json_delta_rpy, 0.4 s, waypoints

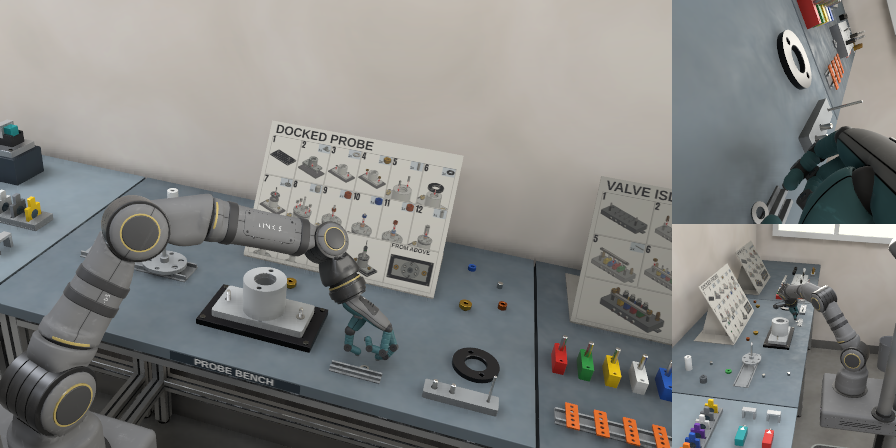R 341 -414 869, -35 0 -94, 0 -100 0, 13, tips 14 21 91, 14 58 91, 5 36 62. Base. Camera -497 -519 1592, 86 19 -48, 26 -96 9

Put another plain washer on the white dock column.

{"arm": {"position": {"x": -7.4, "y": -0.1, "z": -20.3}, "rotation": {"roll": 0.0, "pitch": -0.1, "yaw": 0.0}, "thumb": {"thumb_x": -0.6, "thumb_y": -0.7, "thumb_z": 0.6}, "index": {"index_x": 0.0, "index_y": 0.1, "index_z": 0.0}, "middle": {"middle_x": 0.0, "middle_y": 0.1, "middle_z": -0.2}}, "base": {"forward": 0.0, "left": -0.1, "turn_left": 0.0}}
